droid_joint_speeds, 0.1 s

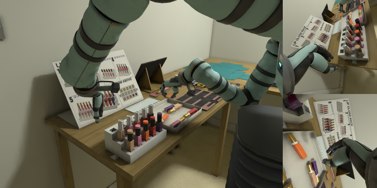R joints 18 12 -25 123 12 -115 53, 459 -191 114, 18 -42 -89, 98 4 18, 21, tips 13 23 105, 18 57 105, 3 56 105. L joints 113 54 -135 83 -9 32 94, 566 194 173, 0 0 -100, -46 89 0, 21, tips 13 -22 104, 18 -56 105, 4 -56 105. Torso joints 264. Base. Camera 224 652 466, 37 -85 -37, -92 -40 0

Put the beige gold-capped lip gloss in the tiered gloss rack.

[-0.01, 0.02, 0.28, -0.16, 0.42, -0.27, 0.58, 0.74, 0.000, 0.000, 0.000, 0.000, 0.000, 0.000, 0.000, 0.000, 0.000, 0.00, 0.00, 0.00, 0.01, 0.00, -0.01, 0.00, 0.73, 0.000, 0.000, 0.000, 0.000, 0.000, 0.000, 0.000, 0.000, 0.000, 0.001, 0.000, 0.000, 0.00]
